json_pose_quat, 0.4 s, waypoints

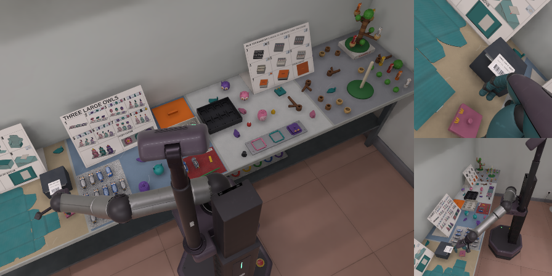R 440 609 56, 0 0 -100, 98 20 0, 71, tips 15 4 124, 24 89 125, 7 90 125, -10 40 66, -21 39 60. Base. Camera -499 254 1526, 54 -22 -81, -44 -90 -5
{"arm": {"position": [0.440, 0.609, 0.056], "rotation": [0.000, -0.631, -0.776, 0.002], "gripper": 0.071, "thumb": [0.015, 0.004, 0.124], "index": [0.024, 0.089, 0.125], "middle": [0.007, 0.090, 0.125], "ring": [-0.010, 0.040, 0.066], "little": [-0.021, 0.039, 0.060]}, "base": [0.000, 0.000, 0.000]}

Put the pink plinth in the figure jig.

{"arm": {"position": [0.440, 0.604, 0.012], "rotation": [0.000, -0.635, -0.773, 0.003]}}
